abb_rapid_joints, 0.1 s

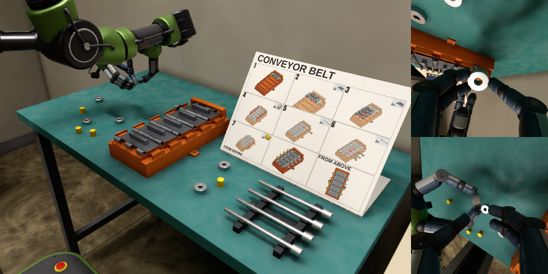R joints -3 12 81 67 -105 82, 493 -38 1006, -11 45 -89, 34 -82 -46, 27, tips 0 -23 146, 12 21 147, -12 22 146. L joints -16 -12 97 8 -25 -122, 495 3 968, 29 -74 -60, 90 42 -8, 23, tips 0 20 144, 12 -21 146, -12 -19 145. Torso joints 812. Base. Camera -155 -908 1379, 65 58 -50, 66 -75 0
T_ROB_R: MoveAbsJ [-3.2,11.9,80.8,67.0,-105.4,82.3], vmax, fine, tool0;
T_ROB_R: g_MoveTo 26.9;
T_ROB_R: Set_thumb [0.0,-22.6,145.6];
T_ROB_R: Set_index [11.5,21.2,146.8];
T_ROB_R: Set_middle [-11.5,21.7,146.5];
T_ROB_L: MoveAbsJ [-16.3,-12.4,96.8,7.8,-25.3,-121.7], vmax, fine, tool0;
T_ROB_L: g_MoveTo 22.9;
T_ROB_L: Set_thumb [0.0,20.1,144.3];
T_ROB_L: Set_index [11.5,-20.8,146.1];
T_ROB_L: Set_middle [-11.5,-19.0,145.4];
Set_torso [812.5];
Set_base [0.0,0.0,0.0];

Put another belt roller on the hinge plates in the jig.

T_ROB_R: MoveAbsJ [-3.6,14.7,72.9,68.6,-105.1,76.9], vmax, fine, tool0;
T_ROB_R: g_MoveTo 27.4;
T_ROB_R: Set_thumb [0.0,-22.4,145.5];
T_ROB_R: Set_index [11.5,20.7,146.7];
T_ROB_R: Set_middle [-11.5,22.1,146.4];
T_ROB_L: MoveAbsJ [-16.6,-12.6,96.5,9.9,-23.7,-123.0], vmax, fine, tool0;
T_ROB_L: g_MoveTo 8.0;
T_ROB_L: Set_thumb [0.0,8.8,140.2];
T_ROB_L: Set_index [11.5,-10.0,142.9];
T_ROB_L: Set_middle [-11.5,-11.6,142.8];
Set_base [-0.1,0.1,0.0];
